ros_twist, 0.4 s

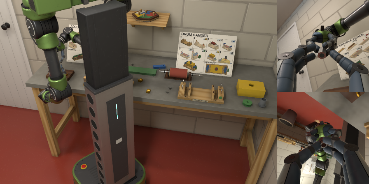R 465 53 173, -59 46 -67, -31 -89 -34, 4, tips 0 -12 145, 12 9 147, -12 8 146. L 443 67 151, 61 -46 65, -23 -89 -40, 30, tips 0 24 145, 12 -23 147, -12 -23 147. Base. Camera -1166 622 1102, 63 -50 -59, -62 -78 -1

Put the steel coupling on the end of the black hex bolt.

right_twist: {linear: {x: 0.000, y: 0.000, z: 0.000}, angular: {x: 0.00, y: 0.00, z: 0.00}}
right_gripper: {position: 0.000}
right_thumb: {thumb_x: 0.000, thumb_y: 0.000, thumb_z: 0.000}
right_index: {index_x: 0.000, index_y: 0.000, index_z: 0.000}
right_middle: {middle_x: 0.000, middle_y: 0.000, middle_z: 0.000}
left_twist: {linear: {x: -0.003, y: 0.000, z: -0.001}, angular: {x: 0.00, y: 0.00, z: 0.00}}
left_gripper: {position: 0.021}
left_thumb: {thumb_x: 0.000, thumb_y: -0.012, thumb_z: 0.000}
left_index: {index_x: 0.000, index_y: 0.014, index_z: 0.001}
left_middle: {middle_x: 0.000, middle_y: 0.014, middle_z: 0.001}
cmd_vel: {linear: {x: 0.000, y: 0.000}, angular: {z: 0.000}}
